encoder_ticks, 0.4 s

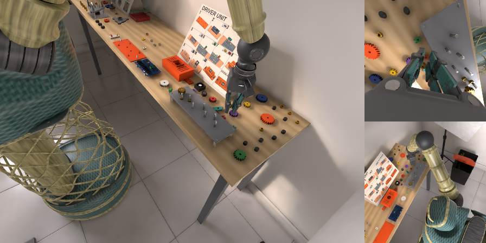R joints 147 13 -26 116 8 -29 98, 592 -512 101, 0 0 -100, -71 70 0, 14. Torso joints 563. Base. Camera 128 -789 568, 42 50 -75, 81 -58 7
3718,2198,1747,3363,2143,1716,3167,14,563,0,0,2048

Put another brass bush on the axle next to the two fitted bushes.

3811,2153,1757,3497,2123,1744,3148,0,563,0,0,2048
